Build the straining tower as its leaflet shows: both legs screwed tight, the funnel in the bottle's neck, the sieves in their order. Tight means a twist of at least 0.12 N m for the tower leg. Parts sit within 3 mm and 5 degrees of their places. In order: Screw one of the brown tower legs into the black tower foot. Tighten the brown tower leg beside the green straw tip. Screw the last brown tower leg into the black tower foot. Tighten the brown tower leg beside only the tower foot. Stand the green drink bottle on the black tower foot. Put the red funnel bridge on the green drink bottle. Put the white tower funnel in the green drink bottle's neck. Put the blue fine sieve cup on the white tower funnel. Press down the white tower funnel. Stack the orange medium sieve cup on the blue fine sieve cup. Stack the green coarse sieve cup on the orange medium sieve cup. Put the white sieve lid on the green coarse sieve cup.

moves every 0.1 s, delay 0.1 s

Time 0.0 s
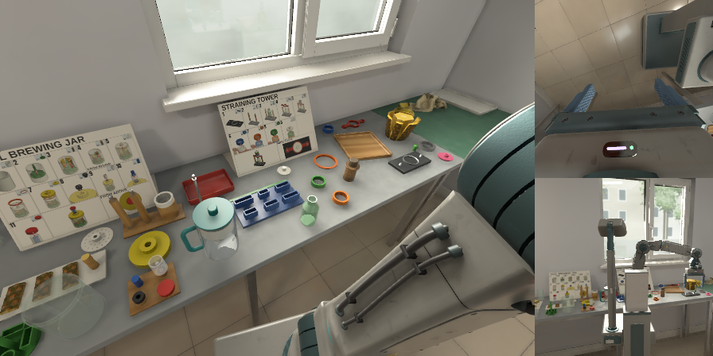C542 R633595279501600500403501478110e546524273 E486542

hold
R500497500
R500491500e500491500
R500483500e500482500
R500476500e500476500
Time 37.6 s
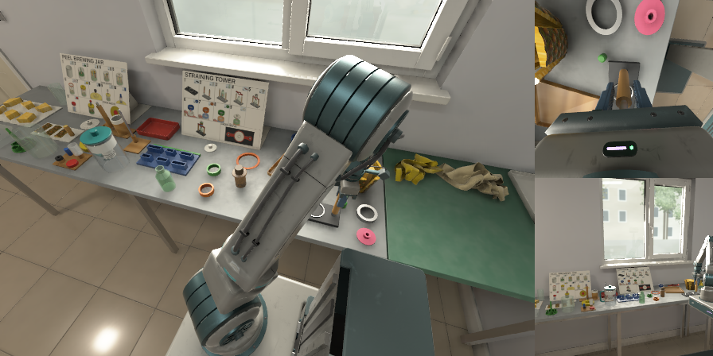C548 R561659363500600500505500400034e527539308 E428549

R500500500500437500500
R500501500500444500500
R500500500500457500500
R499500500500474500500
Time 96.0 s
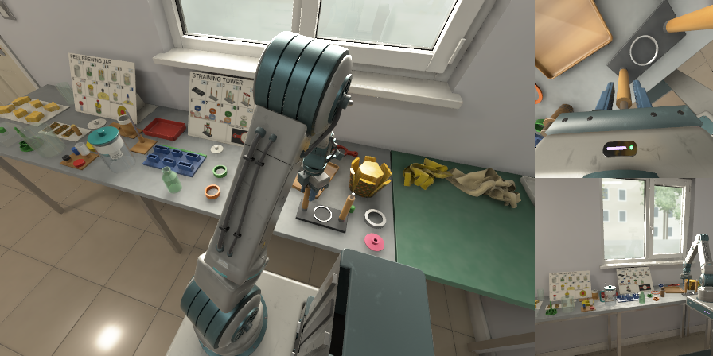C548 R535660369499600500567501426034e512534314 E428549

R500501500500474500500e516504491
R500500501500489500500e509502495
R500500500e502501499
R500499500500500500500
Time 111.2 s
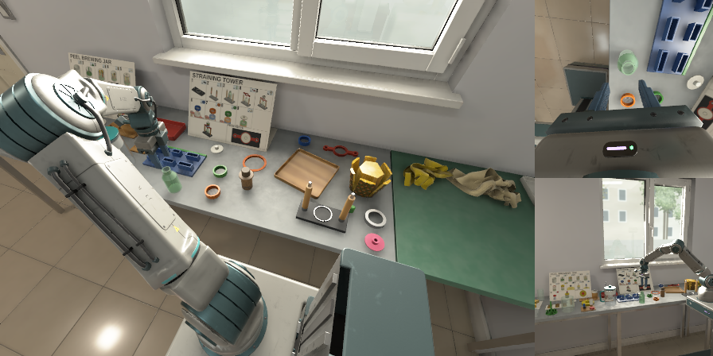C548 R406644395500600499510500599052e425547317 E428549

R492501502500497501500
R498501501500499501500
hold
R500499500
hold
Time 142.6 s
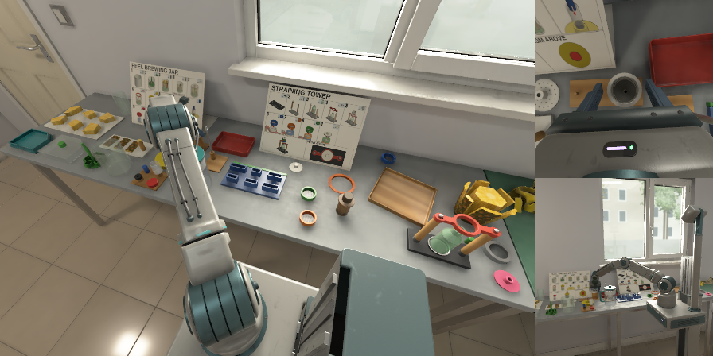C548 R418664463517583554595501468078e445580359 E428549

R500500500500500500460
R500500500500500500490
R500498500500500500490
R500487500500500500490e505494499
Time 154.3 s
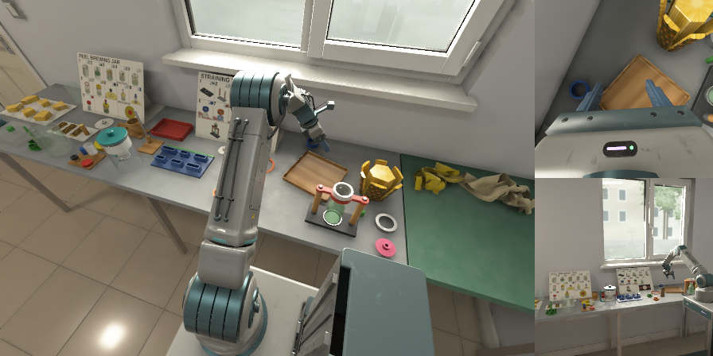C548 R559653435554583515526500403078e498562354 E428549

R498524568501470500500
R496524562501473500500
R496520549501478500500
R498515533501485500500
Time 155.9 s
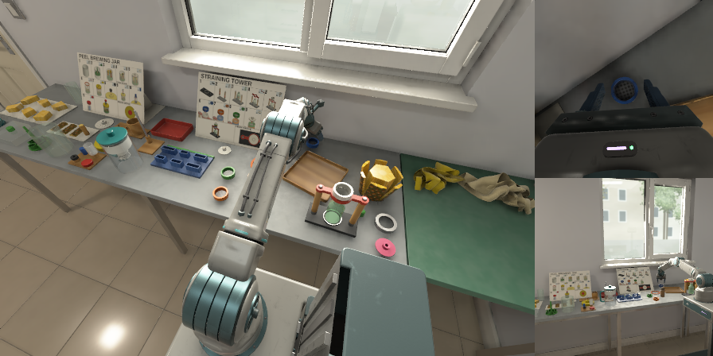C549 R557674466542583537565501424071e509592365 E428549

R499527500
R498518501
R499508500
hold
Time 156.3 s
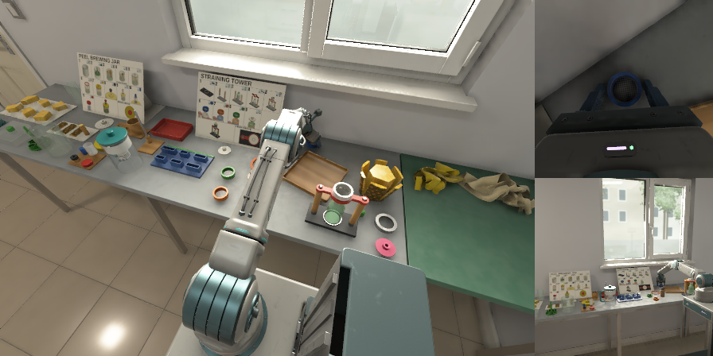C548 R557682466543583537565501424071e509597366 E428549

R500500500
hold
hold
hold
R500500500500500500460
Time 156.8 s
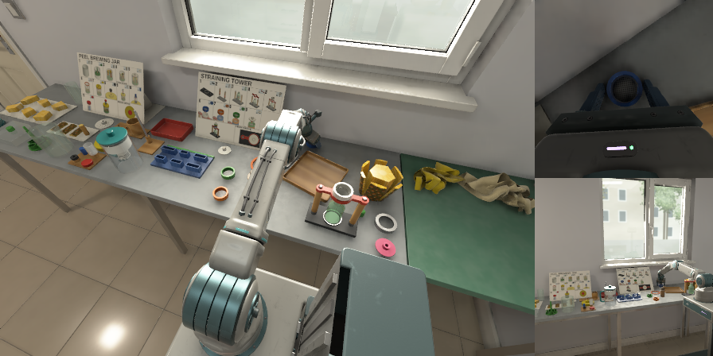C548 R557682466543582537565501424071e509597366 E428549

R500500500500500500460
R500500500500500500460
R500500499500500500490
R500497499500500500490
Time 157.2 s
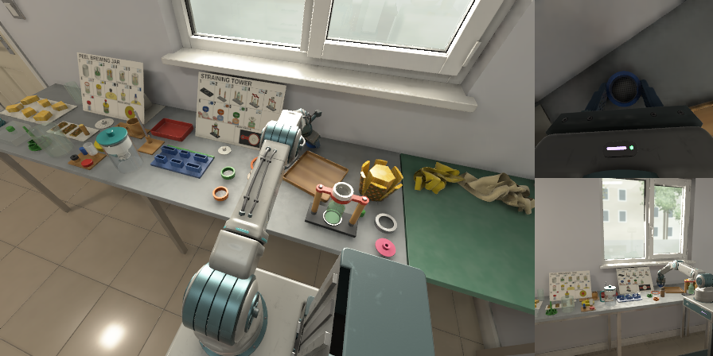C548 R557682466543582537565501424058e509597366 E428549

R501486499500500500490
R501474499
R501471499
R500476500
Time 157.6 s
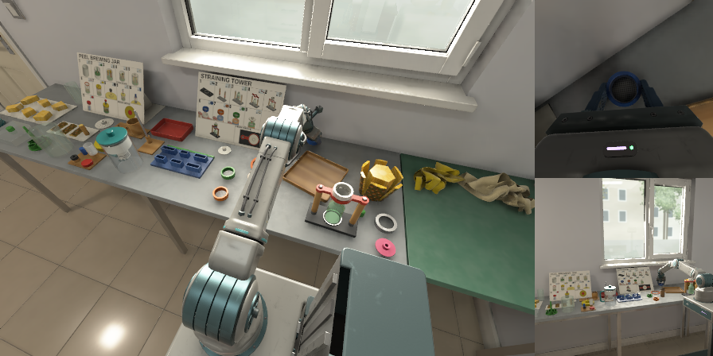C548 R557674466543582537565501424058e509592365 E428549

R500486501
hold
hold
hold
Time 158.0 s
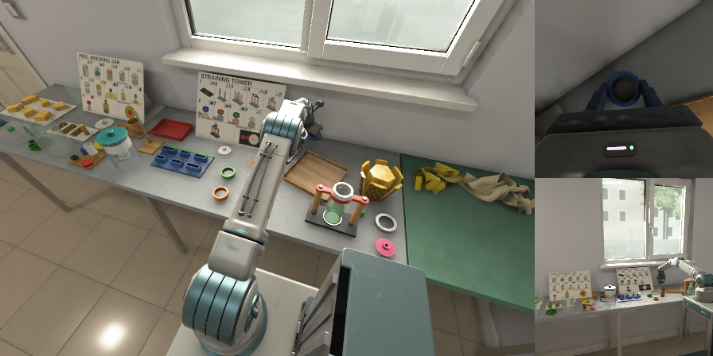C548 R557670466542583537565501424058e509590364 E428549

hold
R501487489500501500500
R501474477500503500500
R502464459501506500500
R501467445500508500500
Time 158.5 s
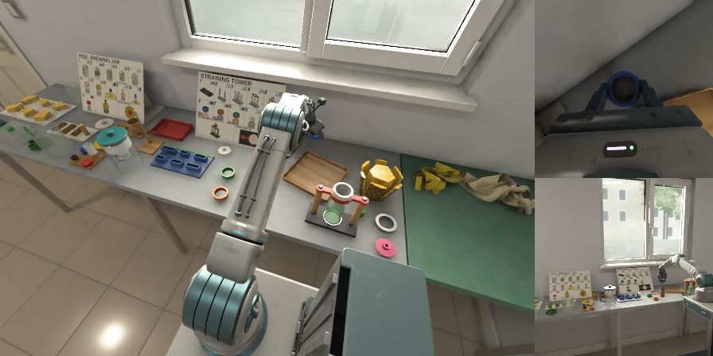C548 R558662457544582536562501422058e507576360 E428549

R502470435499510500500
R502473430499511501500
R504476429499511501500
R504477430499511500500e487456463
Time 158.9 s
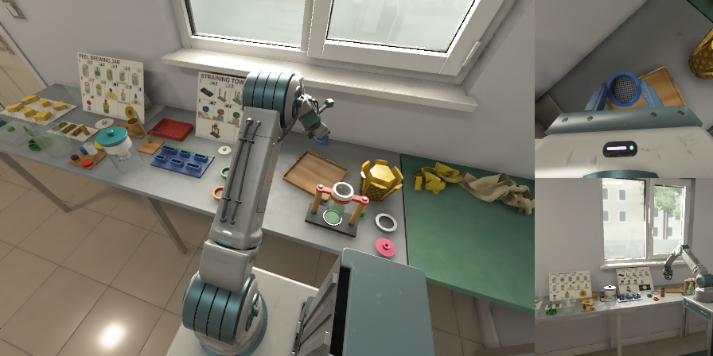C548 R559651430548582530551502414058e500552346 E428549

R503476430499511500500e486459461
R502475430499512500500
R501475430499511500500
R502476430499511500500
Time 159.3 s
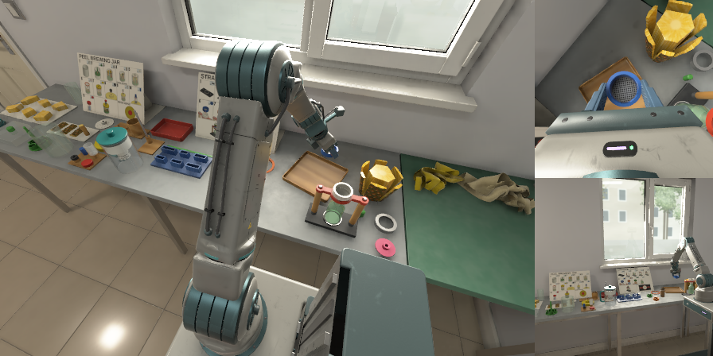C548 R560642405552582523538502408058e496540334 E428549

R503477430499511500500
R504478431499511500500
R503483434500511500500
R502488440500510500500
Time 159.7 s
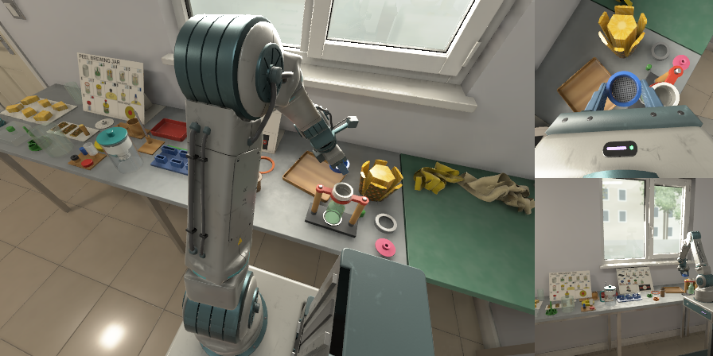C548 R561633374555582514523502403058e489526311 E428549

R501493455499507500500
R501496471499505500500
R502499485
R501499494
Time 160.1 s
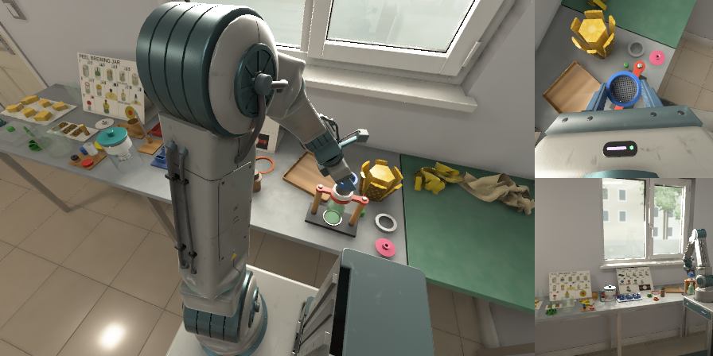C548 R561631360556582510515502401058e487523301 E428549

R500499498
hold
R500500500
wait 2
R500512500
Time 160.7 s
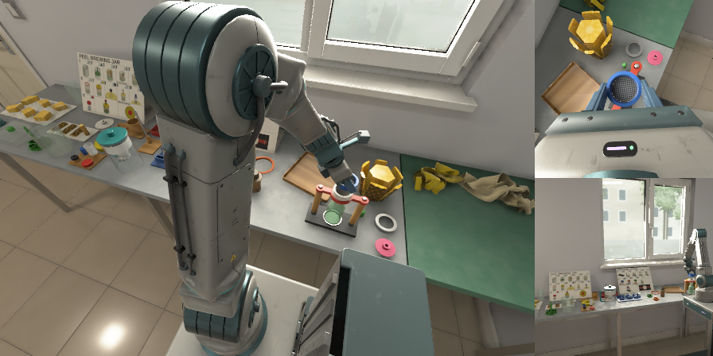C548 R561630360556582510515501401058e487523301 E428549

R499523500
R499525500
R499516500
R499508499
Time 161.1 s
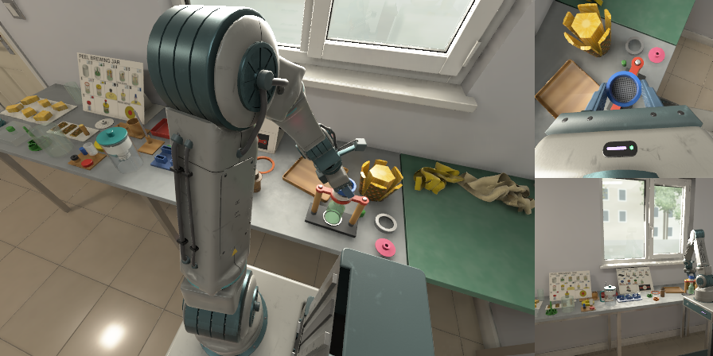C549 R561638359556582510515501401058e488525308 E428549

hold
R500503500499501501500
hold
hold
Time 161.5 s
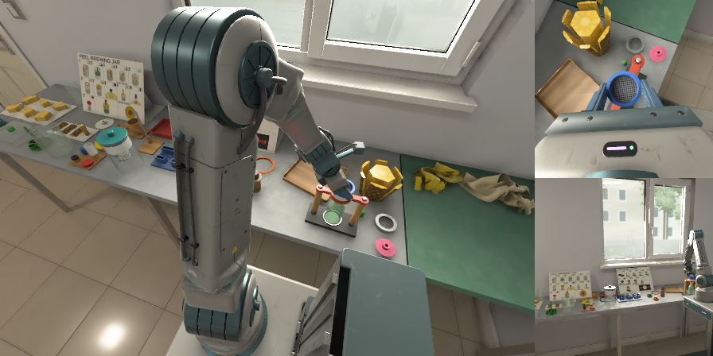C548 R561639360556582510514502401058e488525308 E428549

hold
R500503499499500500520
hold
hold
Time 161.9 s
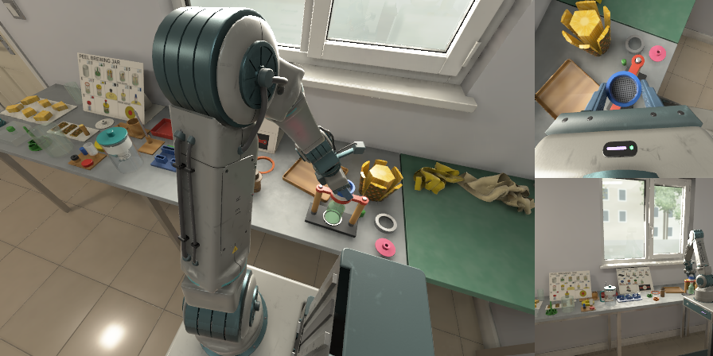C548 R561639359556582509514501401078e488526309 E428549

hold
R500490500
R500474500
R495463500500500501500
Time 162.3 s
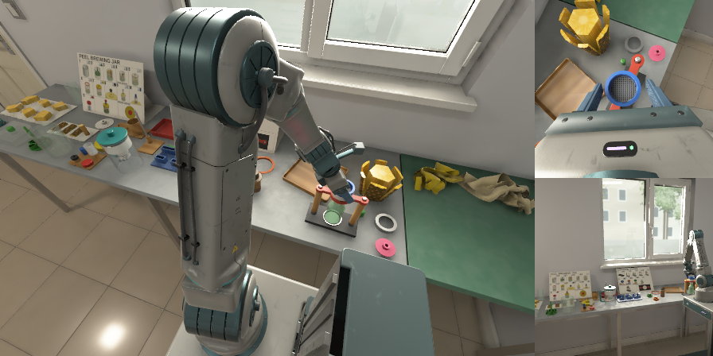C549 R561637359556582509514501401078e488524305 E428549

R488462502500500502500
R473476508499501505500
R455499514499503508500
R440517519498504510500
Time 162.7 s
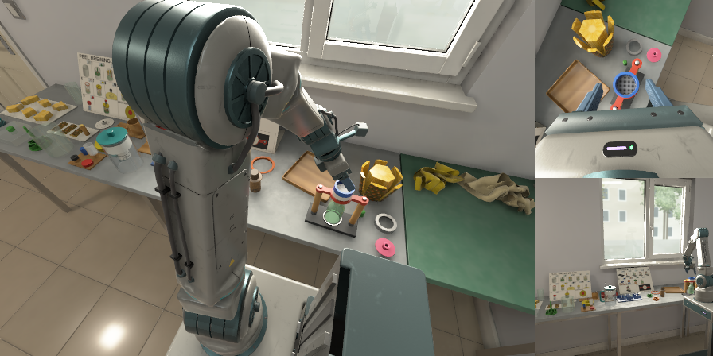C548 R556625361553584509514501401078e486522296 E428549

R434525520498504511500
R432526519499504512500
R431527518499505512500
R430527518499505512500
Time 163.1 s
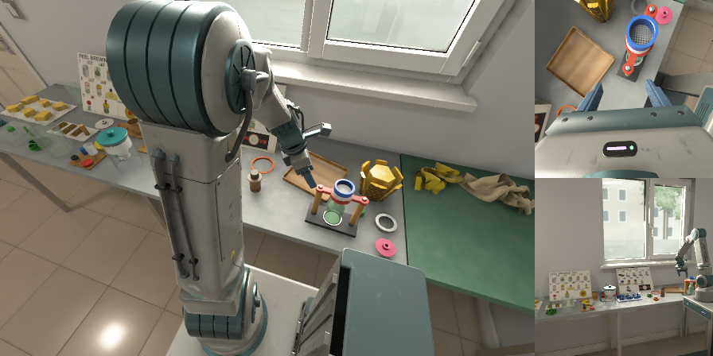C548 R527634369539592504507501400078e482524304 E428549

R431527520499504513500e495508525
R432527519500504513500
R432528519500505513500
R431530520500504512500
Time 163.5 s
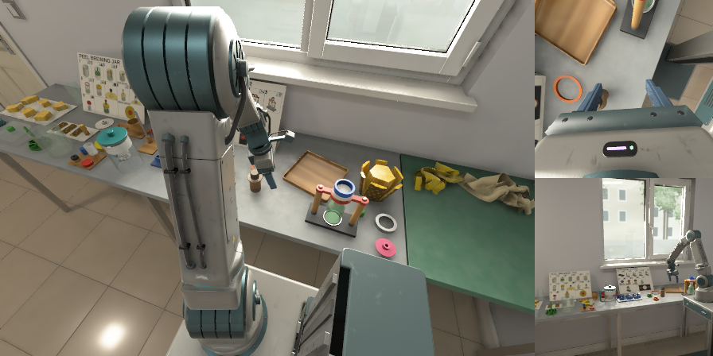C548 R499645377523597501501501400078e479527314 E428549

R433532520500504512500
R437533518501504512500
R443534516501504511500
R454530514501503508500
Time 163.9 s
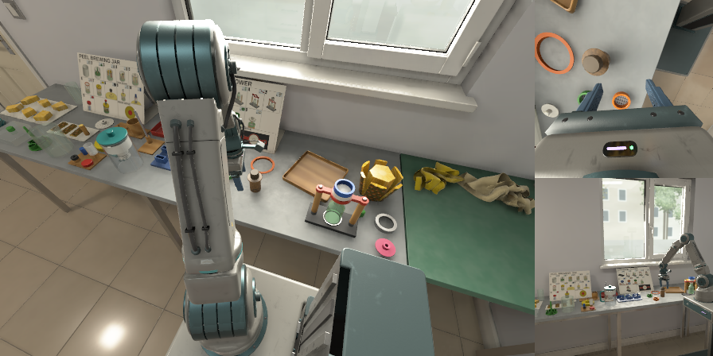C548 R472658385507600500495501400078e474534328 E428549

R470522509501502506500
R483512505
R493505502
R497502501500500501500
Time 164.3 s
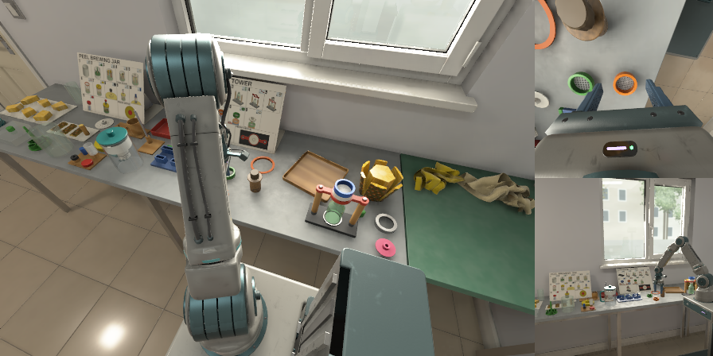C548 R460666388501600501492501400078e472538333 E428549

hold
hold
hold
hold
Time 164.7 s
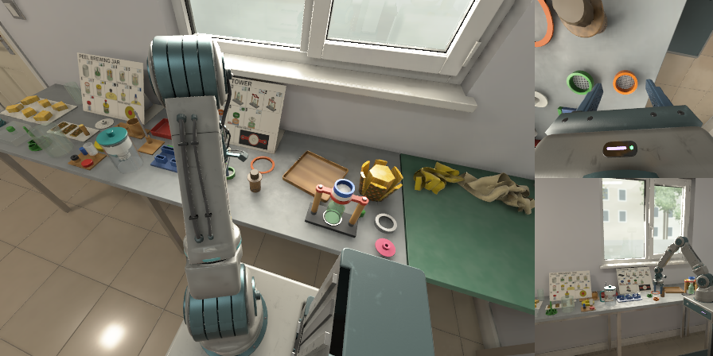C548 R460667388500600501492501400078e472538333 E428549

hold
R494511500500500500493
R488523501
R486532501
R489532501
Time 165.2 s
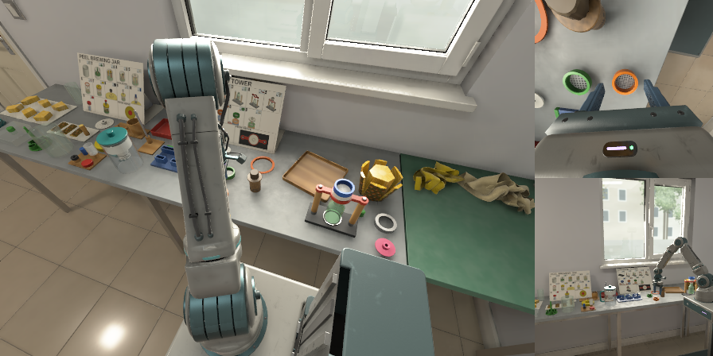C548 R457672388500600501492501400071e469543338 E428549

R493527499
R497519499
R500510499
hold
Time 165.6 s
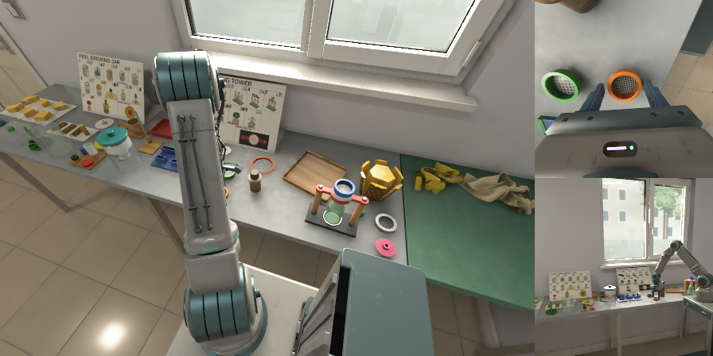C548 R455682388500600501492501400071e467548344 E428549

hold
hold
hold
R500500500500500500460
R500500500500500500460
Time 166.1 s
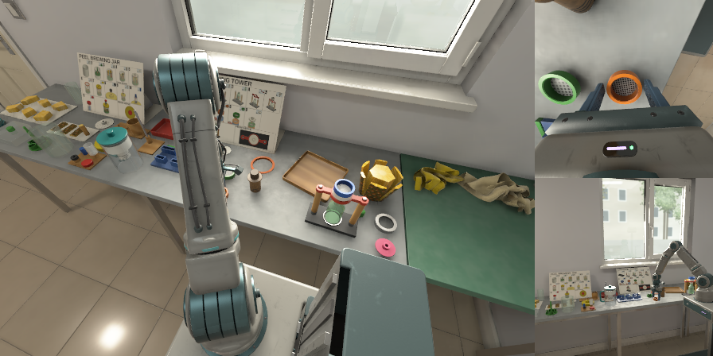C548 R455683388500600501492501400060e467548344 E428549

R500500500500500500460
R500500500500500500490
R500492500500500500490
R500479500500500500490
R499471500
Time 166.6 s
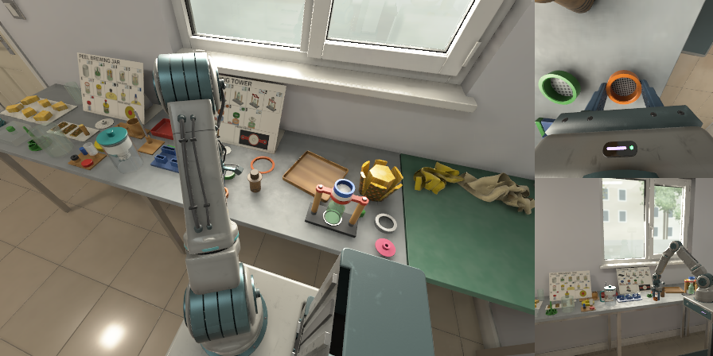C549 R455681388500600501492501400059e468546341 E428549

R499473499
R499482500
hold
R500498500
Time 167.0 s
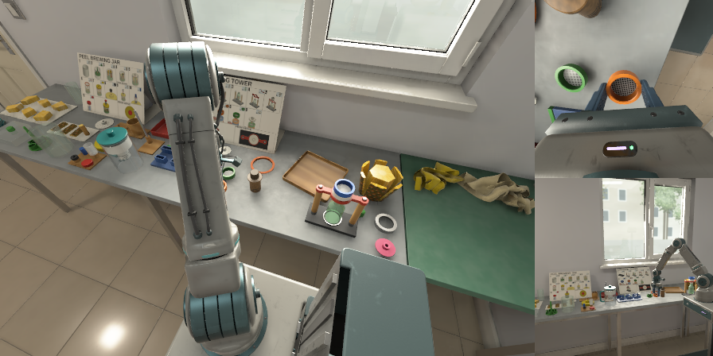C548 R455671388500600501492501400059e469541337 E428549

hold
hold
hold
R509488497500504500500
R519476494500508500500
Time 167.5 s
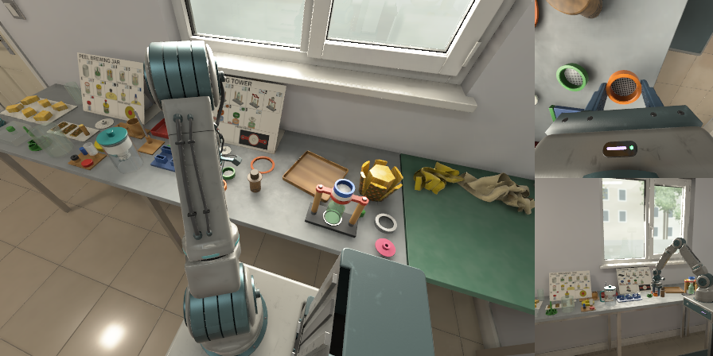C548 R455671388500600501492501400059e469540335 E428549

R533465491500515500500
R544463489500520500500
R554464487500524500500
R560468484500525500500
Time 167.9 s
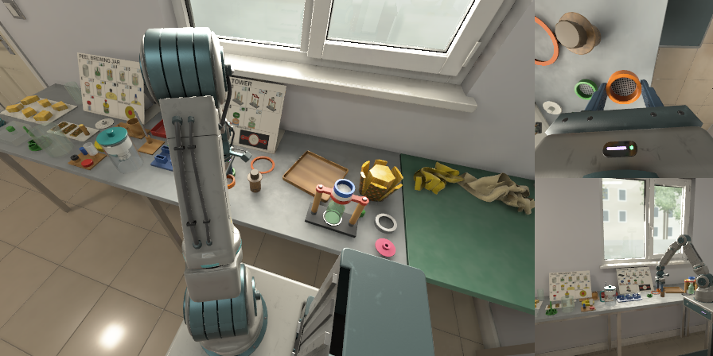C549 R469657384500600501470501405059e476531323 E428549

R562473484499527500500
R562476484499527500500
R562477484499528500500
R562476483500528499500
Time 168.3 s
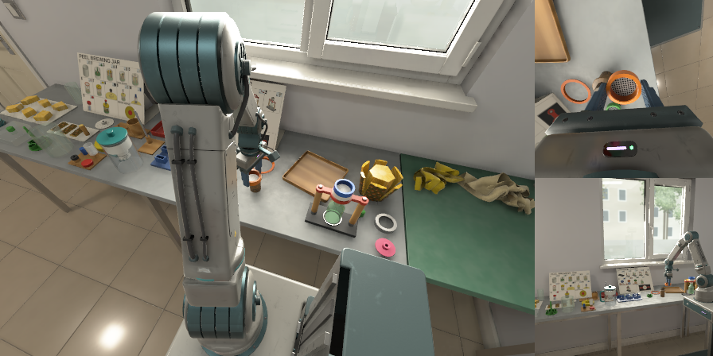C549 R494646377500600501437500423059e483527312 E428549

R562476482500528499500
R561477482500527500500
R562476483499527500500
R562476484499527500500
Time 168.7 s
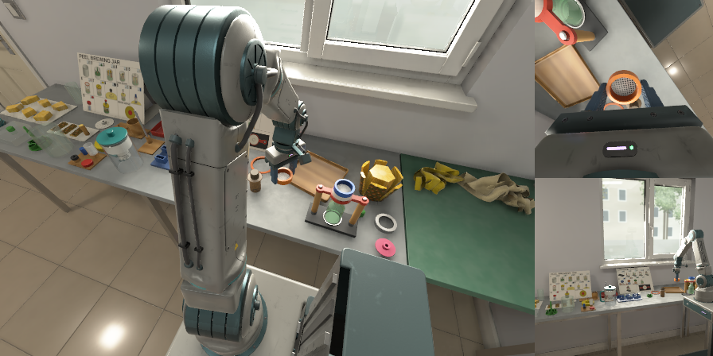C548 R519637370500600501412500453059e487525306 E428549

R562478484500528499500
R561482484500528499500
R558486484500526500500
R552490486500522500500
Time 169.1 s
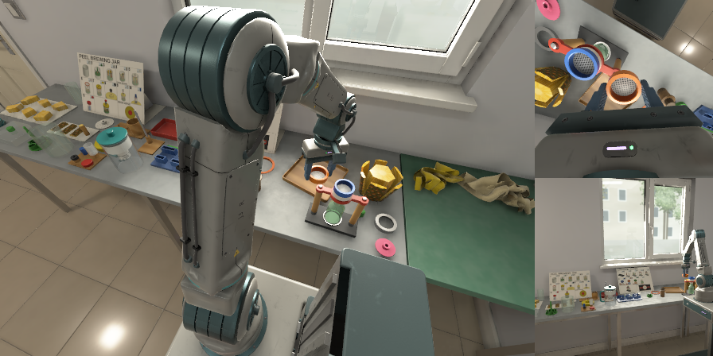C548 R544628363500600500400500491059e493526307 E428549

R538494489500516500500
R523498494500510499500e510503504
R511499497500505499500
R505500499
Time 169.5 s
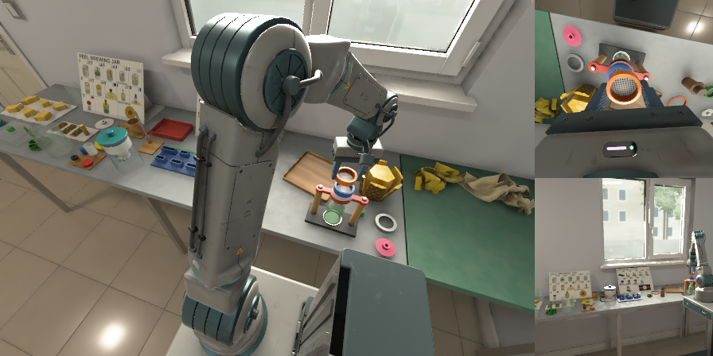C548 R558626359501600500401501511059e497527309 E428549

R502500499500501500500
hold
R500500500
hold
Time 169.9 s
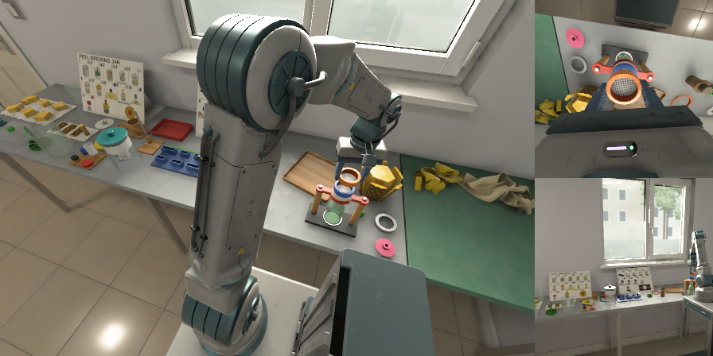C548 R559626358501600500401501513059e497527309 E428549

hold
hold
R500512500
R501523501
R500525501
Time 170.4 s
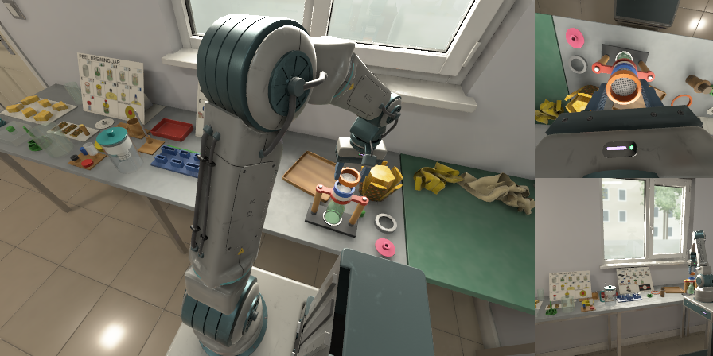C548 R559628359501600500401501513059e498528310 E428549

R500517500
R499508499500500500500
hold
hold
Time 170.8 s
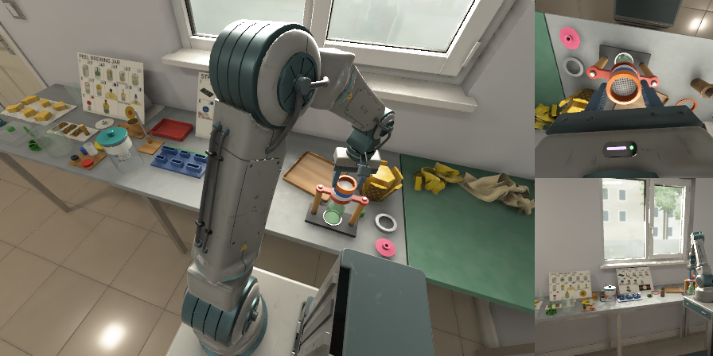C548 R559635359501600500401501513059e499529313 E428549

hold
hold
R500501500500500500519
hold
hold
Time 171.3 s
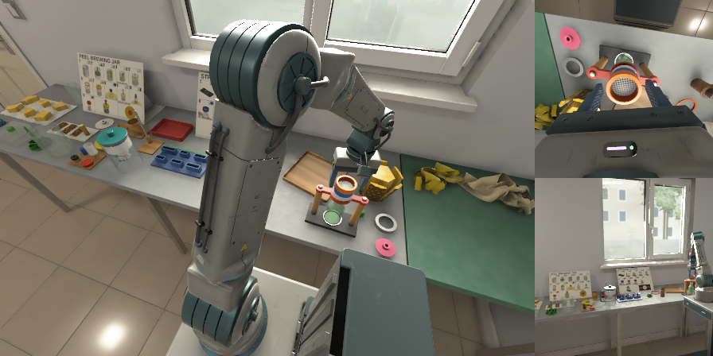C548 R559635359501600500401501513078e499529313 E428549

hold
R500492500
R500477500
R496465503500499500500
R490463506500497500500
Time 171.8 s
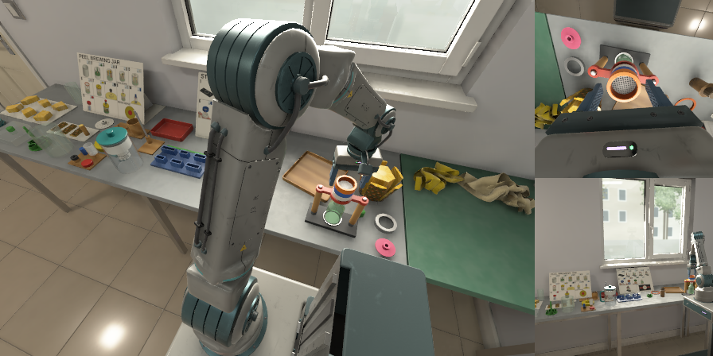C548 R559630359501600500401501513078e497528310 E428549

R477477513500492500500
R461498521500487500500
R449515528499484500500
R443524531499482500500
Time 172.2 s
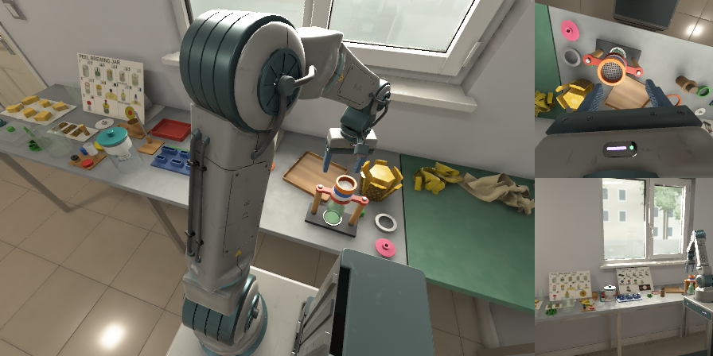C548 R548623365501600500400501499078e492526308 E428549

R441526532500482500500
R441526531501481500500
R442526532500481500500
R442526533500481501500
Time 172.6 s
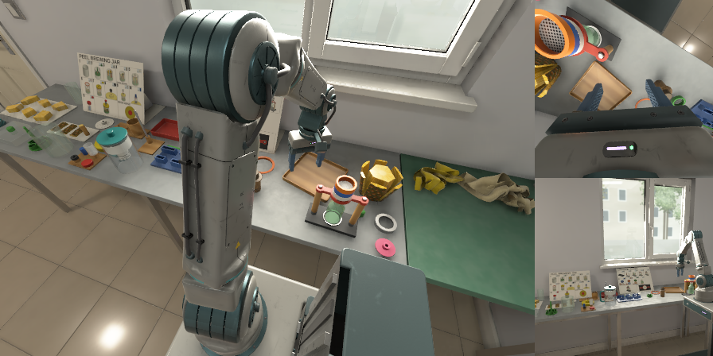C548 R524634378501600500404501474078e487528314 E428549

R442526533500482501500
R443526532501481500500
R444526532501481500500
R443527531500481500500e488517529
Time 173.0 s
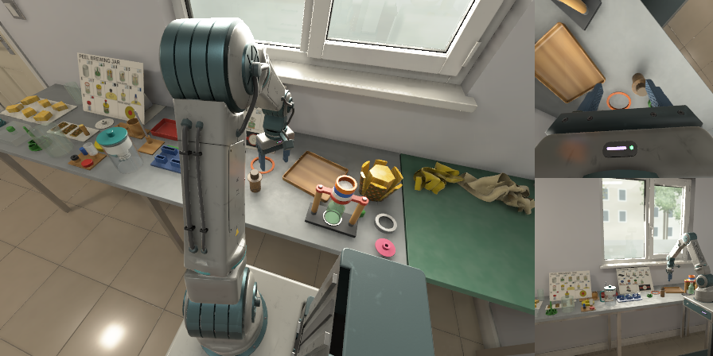C548 R501644392501600500414501449078e481533325 E428549

R443528531500482501500
R444530531500482501500
R447530530501483500500
R450530527501484500500
